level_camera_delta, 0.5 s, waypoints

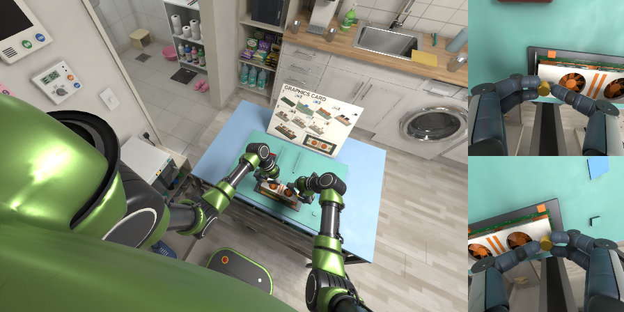R 301 879 320, 0 100 -2, 79 -1 -61, 12, tips 0 -16 128, 12 14 130, -12 12 129. L 156 880 398, -1 100 1, 89 1 -45, 14, tips 0 15 128, 12 -16 129, -12 -17 131. Base. Camera 956, 0 85 53, 100 0 0

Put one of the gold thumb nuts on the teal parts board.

R502499503502591500498t500498502i500495500m500496501 L499499498499591500492t500497502i500505502m500505500 B500500500
